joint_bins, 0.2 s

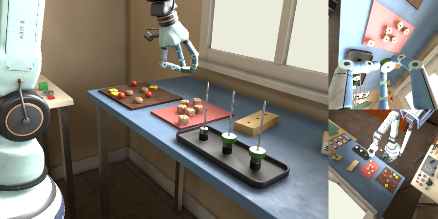R joints -23 -8 109 -11 47 15, 424 150 193, 37 8 -92, 90 20 38, 34, tips 0 -16 133, 26 14 148, -25 15 147. Torso joints 144. Base. Camera 108 -740 405, 26 90 -35, 96 -27 3

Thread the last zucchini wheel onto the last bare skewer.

158 120 126 156 135 75 34 128 128 128 128 128 128 128 128 128 128 128 128 128
